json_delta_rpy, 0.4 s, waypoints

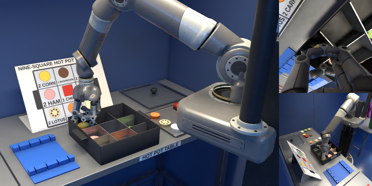R 645 88 72, -1 0 -100, -84 -54 1, 47, tips 0 -56 187, 30 -26 118, 0 15 190, -30 -25 119. Base. Camera -329 878 725, 61 -70 -38, -75 -67 3

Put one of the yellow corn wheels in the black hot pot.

{"arm": {"position": {"x": -0.2, "y": -0.1, "z": -29.0}, "rotation": {"roll": 0.2, "pitch": -0.4, "yaw": 0.1}, "grip": 0.21, "thumb": {"thumb_x": 0.0, "thumb_y": 1.3, "thumb_z": 0.1}, "index": {"index_x": 1.0, "index_y": 0.1, "index_z": 0.2}, "middle": {"middle_x": 0.0, "middle_y": -1.6, "middle_z": 0.6}, "ring": {"ring_x": 0.0, "ring_y": -0.2, "ring_z": 0.4}}}
